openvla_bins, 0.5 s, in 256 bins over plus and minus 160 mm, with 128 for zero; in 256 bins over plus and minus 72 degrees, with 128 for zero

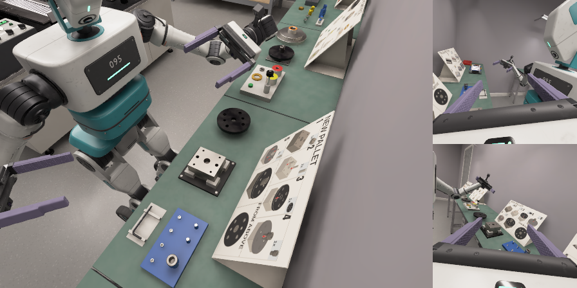R -341 76 516, 93 -24 26, 36 62 -70, 128. L -35 -219 640, -74 57 -35, -64 -75 14, 128. Base. Camera 695, -1 -61 -79

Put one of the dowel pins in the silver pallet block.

148 131 135 135 122 127 255 128 128 128 128 128 128 255 128 128 128
